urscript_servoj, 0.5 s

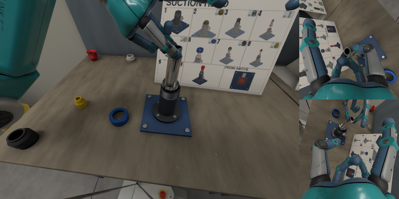R joints 71 74 -67 135 90 -40 91, 363 -111 285, 18 69 -71, 97 -25 0, 56, tips 0 -35 123, 87 0 115, 0 34 123, 17 0 79. L joints 24 16 -24 129 -128 92 -102, 364 33 214, 20 -71 -68, -96 -29 2, 17, tips 0 16 123, 88 0 115, 0 -15 125, 17 0 79. Torso joints 490. Base. Head 16 48. Camera 152 22 302, 64 18 -74, 27 -96 0
servoj([1.2339, 1.2900, -1.1712, 2.3588, 1.5664, -0.7003, 1.5966]) # right
rq_move(142) # right
set_thumb([0.000, -0.035, 0.123]) # right
set_index([0.087, 0.000, 0.115]) # right
set_middle([0.000, 0.034, 0.123]) # right
set_ring([0.017, 0.000, 0.079]) # right
servoj([0.4261, 0.2736, -0.4132, 2.2429, -2.2381, 1.6055, -1.7888]) # left
rq_move(220) # left
set_thumb([0.000, 0.016, 0.123]) # left
set_index([0.088, 0.000, 0.115]) # left
set_middle([0.000, -0.015, 0.125]) # left
set_ring([0.017, 0.000, 0.079]) # left
set_torso([0.490])
set_base([0.000, 0.000, 0.0000])
set_head([0.2779, 0.8372])

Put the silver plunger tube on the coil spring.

set_thumb([0.000, -0.035, 0.122]) # right
set_ring([0.017, 0.000, 0.080]) # right
servoj([0.4258, 0.2726, -0.4169, 2.2397, -2.2419, 1.6012, -1.7902]) # left
rq_move(250) # left
set_thumb([0.000, 0.011, 0.120]) # left
set_middle([0.000, -0.008, 0.122]) # left
set_ring([0.017, 0.000, 0.080]) # left
set_base([0.000, 0.000, -0.0001])
